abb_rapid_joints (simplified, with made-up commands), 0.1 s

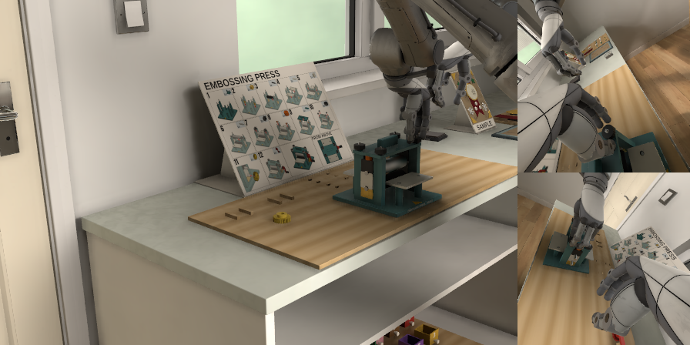R joints 89 88 -76 123 111 -50 -7, 566 -254 956, 1 0 -100, 51 86 0, 29, tips 15 28 134, 25 73 135, 7 73 135, -11 43 71. L joints 128 44 -118 122 116 -13 5, 526 -46 913, 0 0 -100, -20 98 0, 29, tips 15 -28 134, 26 -73 136, 7 -73 135, -11 -43 71. Torso joints 554. Base. Camera -282 1229 1281, 69 -67 -29, -70 -71 -3
T_ROB_R: MoveAbsJ [89.1,87.7,-75.8,123.3,110.9,-50.2,-6.6], v10, fine, tool0;
T_ROB_R: g_MoveTo 29.4;
T_ROB_R: Set_thumb [14.8,27.6,133.7];
T_ROB_R: Set_index [25.5,73.2,135.4];
T_ROB_R: Set_middle [6.9,73.3,135.1];
T_ROB_R: Set_ring [-11.1,43.3,70.9];
T_ROB_L: MoveAbsJ [128.0,43.8,-117.6,121.6,115.6,-13.1,4.5], v10, fine, tool0;
T_ROB_L: g_MoveTo 28.6;
T_ROB_L: Set_thumb [14.9,-28.1,134.1];
T_ROB_L: Set_index [25.6,-72.7,135.6];
T_ROB_L: Set_middle [6.6,-73.2,135.4];
T_ROB_L: Set_ring [-10.5,-43.3,71.3];
Set_torso [554.2];
Set_base [0.0,0.0,0.0];

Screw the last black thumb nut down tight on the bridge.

T_ROB_R: MoveAbsJ [89.1,87.8,-75.8,123.3,110.9,-50.2,-6.6], v10, fine, tool0;
T_ROB_R: Set_thumb [14.9,27.6,133.8];
T_ROB_R: Set_index [25.9,72.9,134.9];
T_ROB_R: Set_middle [6.9,73.6,135.3];
T_ROB_R: Set_ring [-11.1,43.2,70.4];
T_ROB_L: MoveAbsJ [128.1,43.7,-117.7,121.6,115.5,-13.0,4.6], v10, fine, tool0;
T_ROB_L: g_MoveTo 28.4;
T_ROB_L: Set_thumb [15.2,-28.4,134.2];
T_ROB_L: Set_middle [6.6,-72.7,135.4];
T_ROB_L: Set_ring [-10.6,-43.3,71.4];
Set_base [-0.1,-0.1,0.0];
